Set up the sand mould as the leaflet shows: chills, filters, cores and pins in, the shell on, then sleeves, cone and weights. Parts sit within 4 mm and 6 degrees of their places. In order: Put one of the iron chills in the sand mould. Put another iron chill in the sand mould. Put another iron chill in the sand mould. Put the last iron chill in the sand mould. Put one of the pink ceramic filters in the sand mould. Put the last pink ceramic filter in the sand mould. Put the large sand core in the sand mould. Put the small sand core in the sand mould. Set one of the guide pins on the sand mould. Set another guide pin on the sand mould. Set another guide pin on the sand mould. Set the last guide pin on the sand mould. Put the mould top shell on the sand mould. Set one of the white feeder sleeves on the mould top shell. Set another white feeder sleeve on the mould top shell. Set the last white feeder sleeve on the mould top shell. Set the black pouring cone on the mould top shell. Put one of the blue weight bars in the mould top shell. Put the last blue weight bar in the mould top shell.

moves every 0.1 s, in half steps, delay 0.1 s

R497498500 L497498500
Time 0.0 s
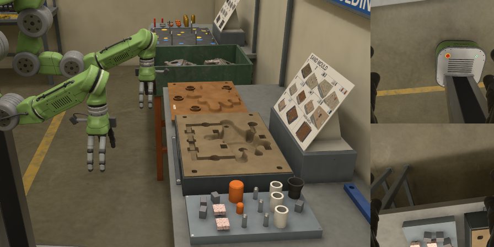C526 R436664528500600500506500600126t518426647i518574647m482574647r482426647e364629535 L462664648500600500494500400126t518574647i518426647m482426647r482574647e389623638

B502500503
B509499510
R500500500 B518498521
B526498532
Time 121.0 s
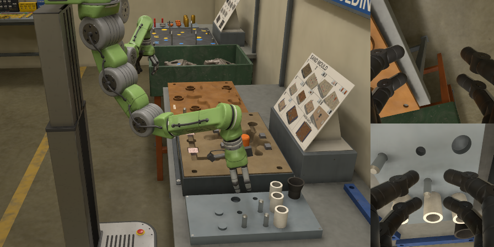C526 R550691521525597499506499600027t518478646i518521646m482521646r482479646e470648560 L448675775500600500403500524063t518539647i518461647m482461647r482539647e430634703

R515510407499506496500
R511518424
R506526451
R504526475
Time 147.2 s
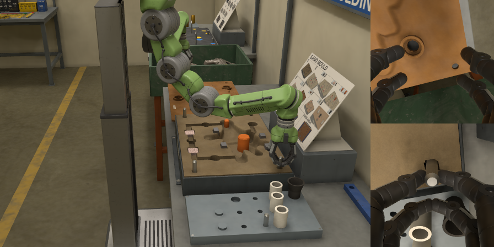C526 R590693567500600500600500490009t519488645i518513645m482504642r482495642e519645596 L495675804500600500403500524063t518539647i518461647m482461647r482539647e477635733

Rt500499500i500501500m500501500r500499500
Rt500499500i500501500
Rt500499499i500501499m500501499r500499499
Rt500498500i500502500m500502500r500498500
Rt500494500i500506500m500510501r500491501
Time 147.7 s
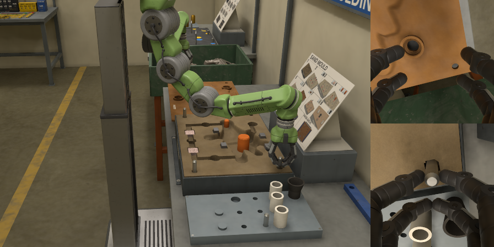C526 R589693567500600500600500490016t519484645i518516646m482507643r482492643e519646596 L495675804500600500403500524063t518539647i518461647m482461647r482539647e477635733

Rt500493501m500511503r500490503
R499484499t500496501m500511503r500490503
R499456499
R492446480500504500500m500504501r500496501
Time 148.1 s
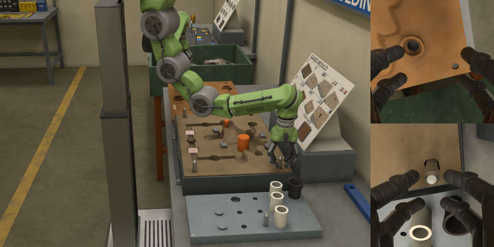C526 R590690567501600500600499491026t519479646i518521646m482519646r482481646e520645596 L495675804500600500403500524063t518539647i518461647m482461647r482539646e477635733

R478460447500510500500
R465482418500520500500
R460498404500528500500
R460506401500532500500
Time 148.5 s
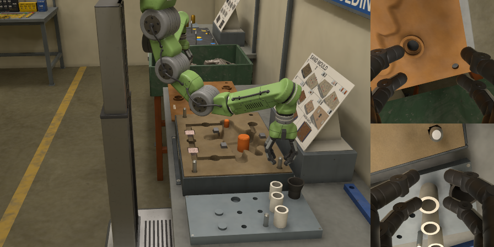C526 R584685553501600500597499478027t519479647i518521646m482521646r482479646e519643590 L495675804500600500403500524063t518539647i518461647m482461647r482539647e477635733

R460508401500532500500m500501500
R458508402500534500500
R458508402499534501500
R460506404499532501500
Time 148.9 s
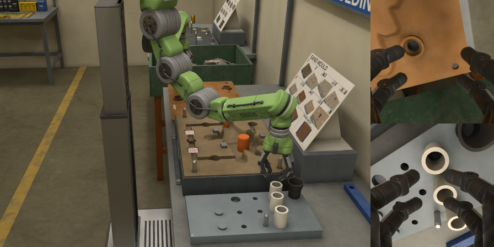C526 R576687534501600501590500457027t519479647i518521646m482521646r482479646e518641583 L495675804500600500403500524063t518539647i518461647m482461647r482539646e477635733

R460506404500532500500
R460510404499532499500
R459514407497532500500
R465520418497526500500
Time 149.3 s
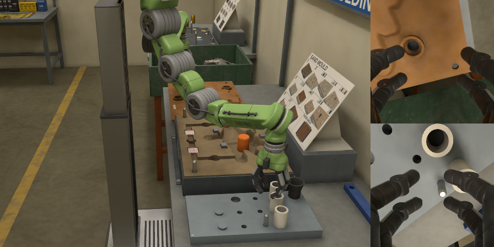C526 R567689512500600501576500435027t519479647i518521646m482522646r482479646e517636569 L495675804500600500403500524063t518539647i518461647m482461647r482539646e477635733

R473530438499518499500
R483536461499510499500
R492536486
R499528499
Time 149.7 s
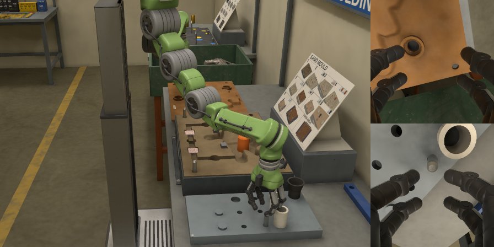C526 R563696502500600501570501429027t519479647i518521646m482522646r482479646e517633563 L495675804500600500403500524063t518539647i518461647m482461647r482539646e477635733

hold
hold
hold
hold
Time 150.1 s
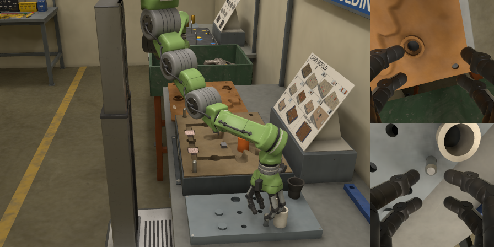C526 R564698502501600500570500429027t519479647i518521646m482522646r482479646e517633563 L495675804500600500403500524063t518539647i518461647m482461647r482539647e477635733

hold
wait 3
R498514504
R498530504499500501500
R497536503
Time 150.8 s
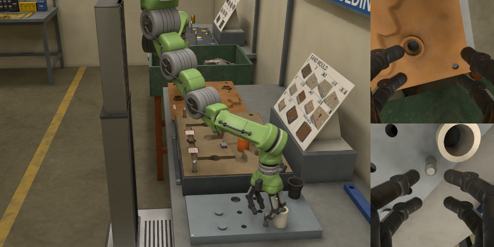C526 R564699502501600500570500429027t519479647i518521646m482522646r482479646e517633564 L495675804500600500403500524063t518539647i518461647m482461647r482539647e477635733

R497530500
R499518501
R499506501
hold
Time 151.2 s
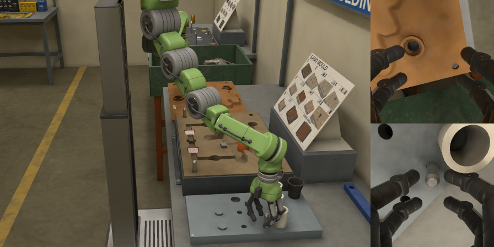C526 R564706503500600500570500429027t519479647i518521646m482522646r482479646e517633563 L495675804500600500403500524063t518539647i518461647m482461647r482539647e477635733

hold
Rt499503500i500498500m500498500r500502500
R497496500t499508500i500493500m500492500r500508500
Rt500503499i500496499m500495499r500504499
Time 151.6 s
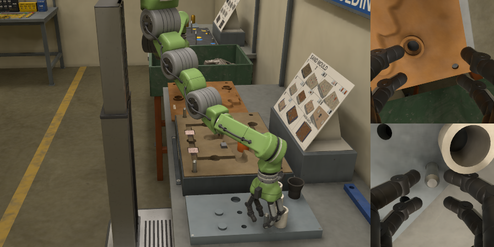C526 R564706503500600500570500429024t518481647i518520646m482521646r482480646e517633564 L495675804500600500403500524063t518539647i518461647m482461647r482539647e477635733

Rt500514494i500479492m500479491r500521491
Rt500504500i500498500m500497500r500503500
Rt500497501i500504502m500500502r500500502
Rt500499500i500499500m500505503r500495503
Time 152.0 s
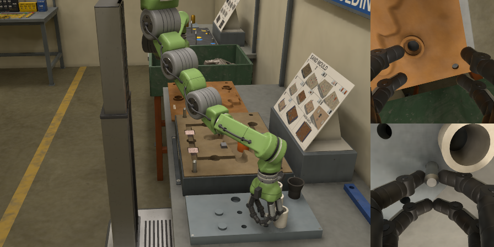C526 R563706503500600500570500429014t518486646i518516646m482511645r482490645e517633563 L495675804500600500403500524063t518539647i518461647m482461647r482539646e477635733

Rt500514493i500477489m500481491r500518491
Rt500529484i500460475m500463475r500537475
Rt500534479i500456467m500460468r500540468
Ri500457468m500463470r500537470
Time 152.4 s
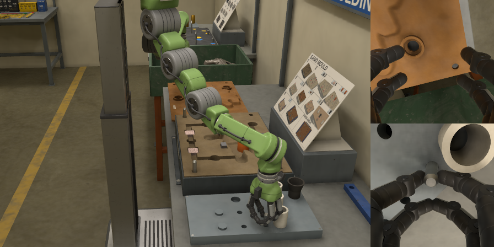C526 R563706503500600500570500429009t518487645i518512645m482505643r482495642e517633564 L495675804500600500403500524063t518539647i518461647m482461647r482539647e477635733

Ri500456468m500463471r500537471
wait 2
R499466501
R499432501
R500404503
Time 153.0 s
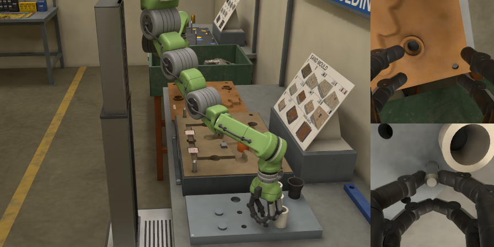C526 R564702502500600499570500429009t518488645i518512645m482505642r482496642e516634564 L495675804500600500403500524063t518539647i518461647m482461647r482539647e477635733

R500394508501498501500
R502412537
R506442571501494501500
R509472601501488501500
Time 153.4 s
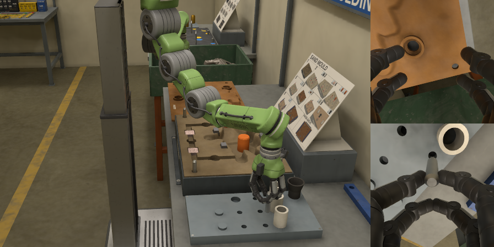C526 R564684507500600499571499430009t518488645i518512645m482505642r482496642e516635568 L495675804500600500403500524063t518539647i518461647m482461647r482539647e477635733

R510488614501482501500
R509498618503478500500
R510498616503474500500
R510500616504472502500
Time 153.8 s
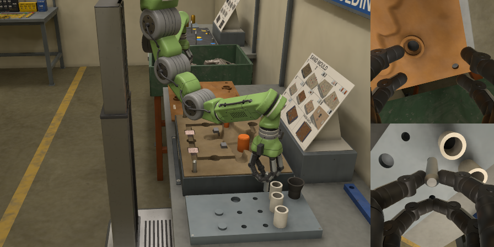C526 R566681527500600499578499438009t518488645i518512645m482505642r482496642e513641579 L495675804500600500403500524063t518539647i518461647m482461647r482539647e477635733

R510500616503472503500
R510500616501472501500
R510500616503472500500
R509500618503472500500
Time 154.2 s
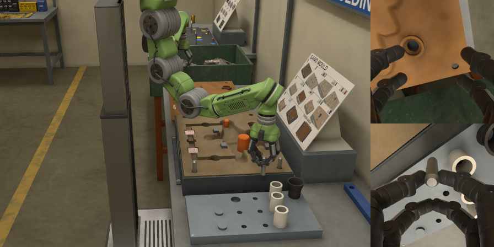C526 R569681554500600499590499457009t518488645i518512645m482505642r482496642e508646595 L495675804500600500403500524063t518539647i518461647m482461647r482539647e477635733

R510500616503472500500
R510500616501470501500
R509498615501470501500
R509500615503472500500
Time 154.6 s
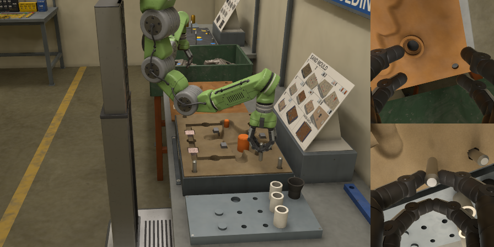C526 R571681578500600499597500477009t518488645i518512645m482505642r482496642e504646605 L495675804500600500403500524063t518539647i518461647m482461647r482539647e477635733

R509500615503472500500
R510500616503472500500
R510498614503472500500
R510498614503472500500
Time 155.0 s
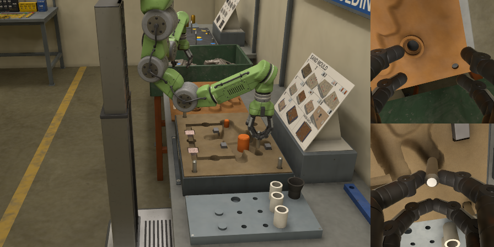C526 R574681599500600499600500494009t518488645i518512645m482505642r482496642e503646610 L495675804500600500403500524063t518539647i518461647m482461647r482539647e477635733

R510498614503472500500
R510498614503472500500
R509498612503472500500
R507498613503472500500
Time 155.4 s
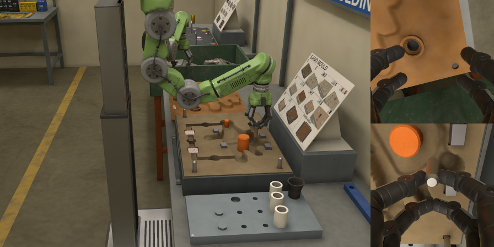C526 R576681623500600499599501514009t518488645i518512645m482505642r482496642e505646616 L495675804500600500403500524063t518539647i518461647m482461647r482539647e477635733

R509498612503472500500
R510498614501472499500
R510496614501472499500
R509496612503472500500
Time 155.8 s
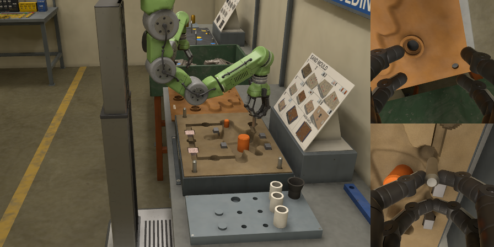C526 R579681647499600499594501534009t518488645i518512645m482505642r482496642e511645624 L495675805500600500403500524063t518539647i518461647m482461647r482539647e477635733

R510496611503472500500
R509498609503476500500
R509498606503480497500
R507500592503488497500
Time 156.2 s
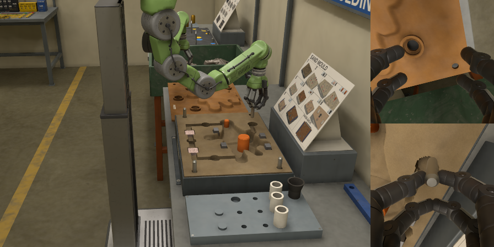C526 R581681674499600499585502553009t518488645i518512645m482505642r482496642e519642638 L495675805500600500403500524063t518539647i518461647m482461647r482539647e477635733

R506504577501494499500
R503514547503496500500
R501520521
R500514503
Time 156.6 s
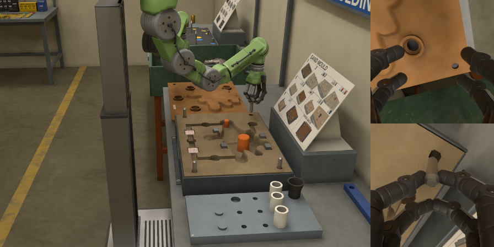C526 R582683688499600499582501557009t518488645i518512645m482505642r482496642e522640644 L495675805500600500403500524063t518539647i518461647m482461647r482539647e477635733

hold
R500498497
R499498499
hold
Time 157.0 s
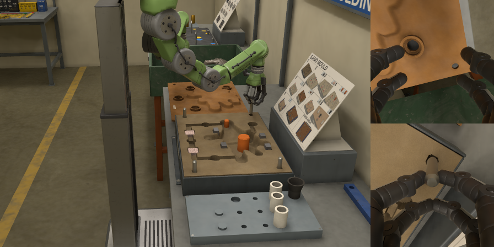C526 R583685688499600500582501557009t518488645i518512645m482505642r482496642e522640644 L495675804500600500403500524063t518539647i518461647m482461647r482539646e477635733

R499502496
R500504494499500499500
R499508496
R499508499
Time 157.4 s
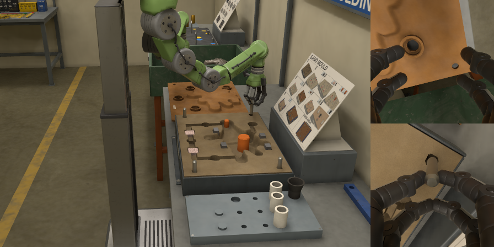C526 R583686688500600499582500557009t518488645i518512645m482505642r482496642e522640644 L495675805500600500403500524063t518539647i518461647m482461647r482539646e477635733

R497510497
R497510497
R497510497
R499508499
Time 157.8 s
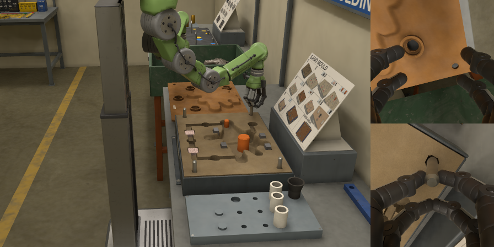C526 R583689688500600499582501557009t518488645i518512645m482505642r482496642e522641644 L495675805500600500403500524063t518539647i518461647m482461647r482539647e477635733

R499510499
R499510499
R499510499
R499508499
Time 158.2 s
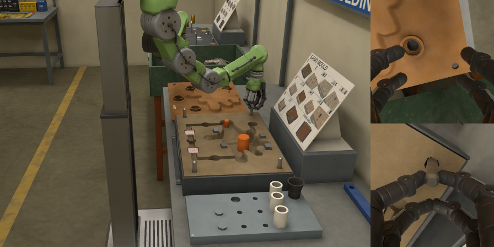C526 R583691688500600499582501557009t518488645i518512645m482505642r482496642e521641644 L495675805500600500403500524063t518539647i518461647m482461647r482539646e477635733

R497508497
R497508497
hold
R499500499
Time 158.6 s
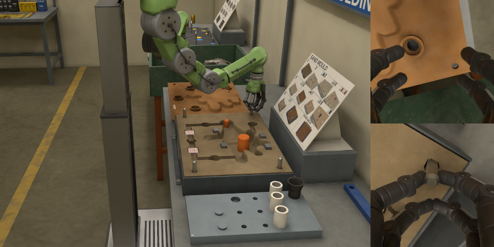C526 R583693688500600499582501557009t518488645i518512645m482505642r482496642e521642644 L495675805500600500403500524063t518539647i518461647m482461647r482539646e477635733

hold
hold
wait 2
R499498496
hold
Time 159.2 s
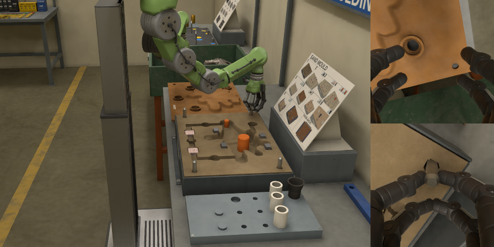C526 R583693688500600499582501557009t518488645i518512645m482505642r482496642e521642644 L495675805500600500403500524063t518539647i518461647m482461647r482539647e477635733

R499498496
hold
hold
R497500497t500529482i500459472m500466475r500534475
R497502497t500514494i500479491m500483491r500517491
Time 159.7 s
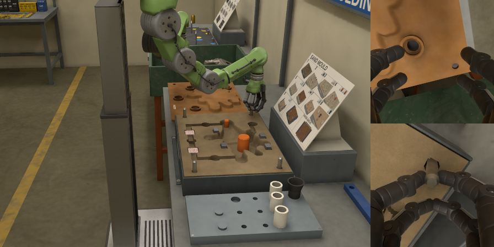C526 R583693688500600499582501557009t518488645i518512645m482505642r482496642e521642643 L495675805500600500403500524063t518539647i518461647m482461647r482539647e477635733

Rt500499500i500499500m500499500r500501500
Ri500501500m500501500r500499500
Rt500499500i500501500m500501500
Rt500499499i500501499m500501499r500499499
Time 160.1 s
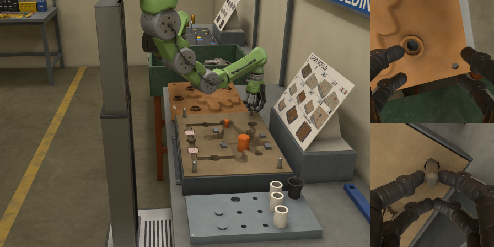C526 R583693688500600499582500557013t518485645i518515646m482507644r482494643e521642643 L495675805500600500403500524063t518539647i518461647m482461647r482539647e477635733

Rt500497500i500503500m500503500r500497500
Rt500493501i500506501m500509502r500490502
R499482499i500507501m500510502r500489502 L510502490
R499450499t500489501i500511501m500515502r500484502e503494503 L532508476500502500500e503494483
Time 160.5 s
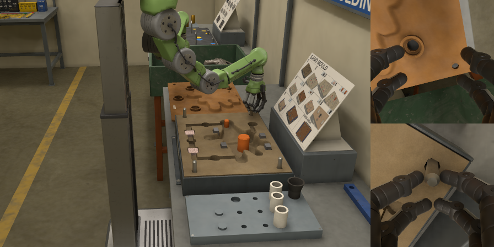C526 R583694688500600499582501557020t518482645i518517646m482511644r482490643e521642643 L495675805500600500403500524063t518539647i518461647m482461647r482539647e477635733

R485440498500494500500t500486501i500514501m500518502r500482502e501494504 L555514460500504500500
R459460491500480500500t500483500i500517500m500520501r500480501 L573518449500508500500
R445484488500468500500t500489500m500515501r500485501 L581520443500510500500
R449496490499462501500m500509500 L584522441500510497500
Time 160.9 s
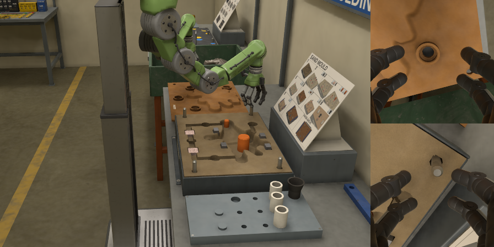C526 R580684687501600500578500562050t518466647i518532647m482530646r482470646e519642643 L505678798499600500404499527063t518539647i518461647m482461647r482539647e478635728

R456498494499462501500r500496500 L584522441500510497500
R459502494499462501500i500501500m500502500 L584522441499512499500
R461504493501462501500r500499500 L584522444499512499500
R462502492501462501500 L586522442499512499500
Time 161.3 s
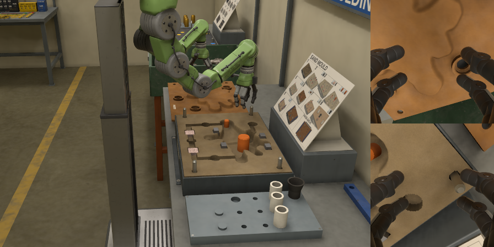C526 R570684686501600499559500581063t518461647i518539646m482539647r482461646e513645640 L523683786499600500406499535063t518539647i518461647m482461647r482539647e480636724

R462502492499462501500 L586522442500512497500
R462502492499462501500 L584520441500512497500
R461504493500462500500 L583522442500512497500e531512504
R461502493500462500500 L584522444499510499500
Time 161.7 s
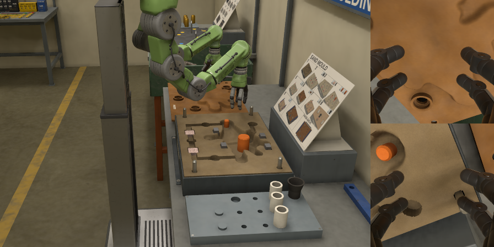C526 R563685684500600499534500594063t518461647i518539646m482539647r482461646e507647637 L542688774499600500410499543063t518539647i518461647m482461647r482539647e485637723

R462502492500462500500 L584522444499510499500
R462502492500462500500 L583522445500510497500
R461504493499462501500 L573526449500510497500
R461504493499462501500 L561526457500508497500
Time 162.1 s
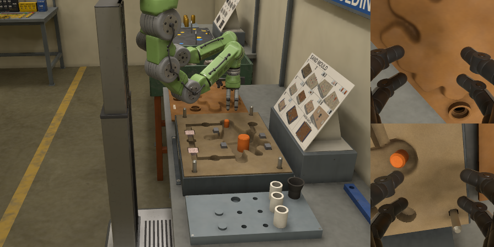C526 R554686683501600500503500600063t518461647i518539646m482539647r482461646e500649633 L561694761499600500413499550063t518539647i518461647m482461647r482539647e495639724

R461502493501464501500 L545526469
R461502490501464501500 L528528480500502497500
R462502492500462500500 L513522488
R461502493500462500500
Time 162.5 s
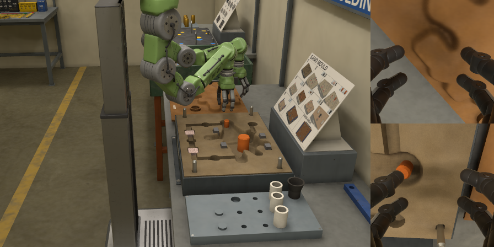C526 R547686682501600500479500598063t518461647i518539646m482539647r482461646e495650630 L570700755499600500415499553063t518539647i518461647m482461647r482539647e499639724

R461502493500462500500
R461504493499462501500
R462504492499462501500 L499498499500500500500
R462504492500462500500
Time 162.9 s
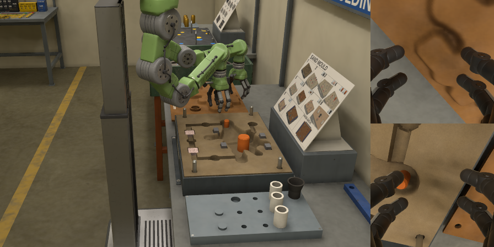C526 R539687681501600500453500588063t518461647i518539646m482539647r482461646e490650626 L570701755500600500415500553063t518539647i518461647m482461647r482539647e499640724

R462504492501462501500
R462506492501464501500
R461508493500462500500
R458512493500462500500
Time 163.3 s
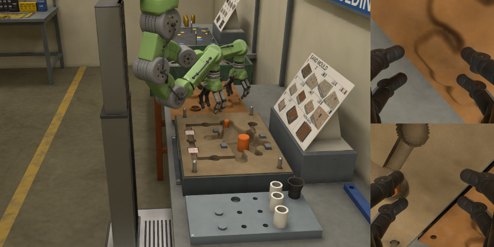C526 R531688680500600501431500572063t518461647i518539646m482539647r482461646e486650622 L570701755500600500415500553063t518539647i518461647m482461647r482539647e499640724

R461518493500468500500
R469526493500480500500
R479522495500490500500
R492510497
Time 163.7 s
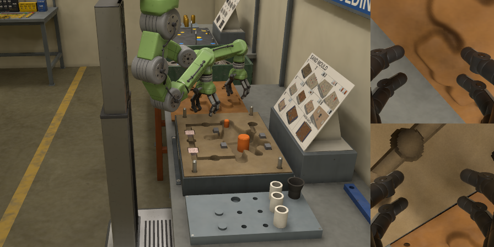C526 R524692678500600500416500554063t518461647i518539646m482539647r482461646e482652617 L570701755500600500415500553063t518539647i518461647m482461647r482539647e499640724

R496502498
hold
Re499476499
Re499476499
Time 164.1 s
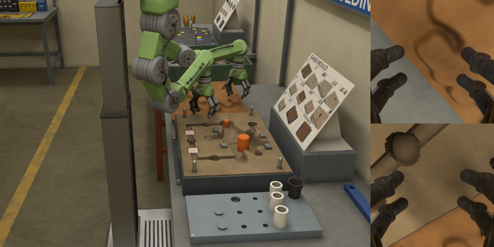C526 R523693678500600500415500553063t518461647i518539646m482539647r482461646e481652616 L570701755500600500415500553063t518539647i518461647m482461647r482539647e499640724

hold
hold
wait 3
L497496497
hold
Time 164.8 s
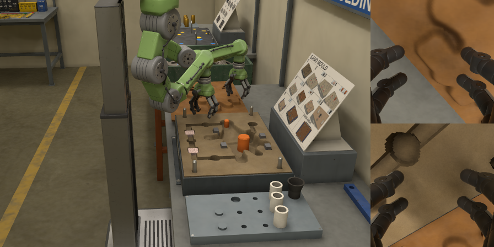C526 R523693678500600500415500553063t518461647i518539646m482539647r482461646e481651616 L570701755500600500415500553063t518539647i518461647m482461647r482539647e499640724

hold
hold
B500503500
B499510500
B499522500
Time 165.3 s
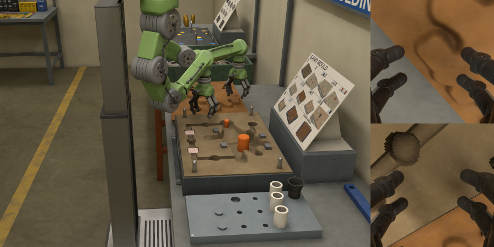C526 R523693679500600501415500553063t518461647i518539646m482539647r482461646e481651617 L570700755500600500415500553063t518539647i518461647m482461647r482539647e499640724

L497500506 B498533500
B497543500
Re500484500 B496550500
Re499482499 B496556500
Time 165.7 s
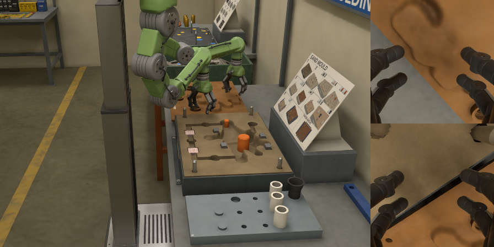C526 R521693693500600501415500553063t518461647i518539646m482539647r482461646e479651629 L568700769500600501415500553063t518539647i518461647m482461647r482539647e498640736

B496558500
B496557500
B497553500
B497548500
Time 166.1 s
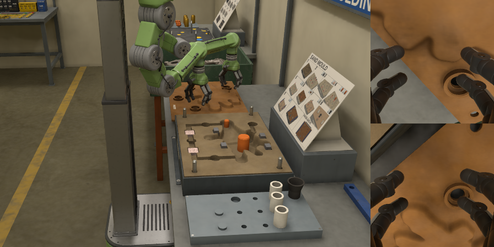C526 R517693718500600500415500553063t518461647i518539646m482539647r482461646e476650652 L564701794500600500415500553063t518539647i518461647m482461647r482539647e494640760

B497540500
B497531500
B499520500
B500509500
